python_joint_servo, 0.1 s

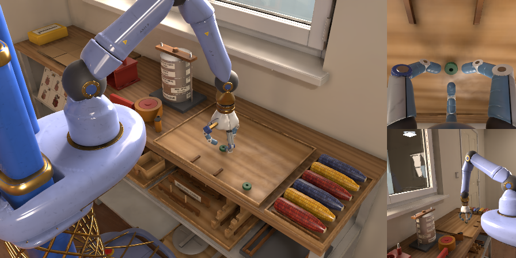R joints 16 48 -11 113 23 21 -105, 432 -178 769, -1 0 -100, 50 87 0, 43, tips 0 -30 132, 26 15 132, -26 14 132. Torso joints 554. Base. Camera -382 -800 1591, 59 55 -59, 68 -74 -2
arm.servo_j([0.287, 0.843, -0.188, 1.974, 0.394, 0.365, -1.836])
arm.gripper.move(0.043)
arm.move_thumb(0.000, -0.030, 0.132)
arm.move_index(0.026, 0.015, 0.132)
arm.move_middle(-0.026, 0.014, 0.132)
torso.move(0.554)
base.move(0.000, 0.000, 0.000)

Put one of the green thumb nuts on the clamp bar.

arm.servo_j([0.303, 0.887, -0.169, 1.962, 0.405, 0.330, -1.848])
arm.move_middle(-0.026, 0.015, 0.133)
torso.move(0.555)
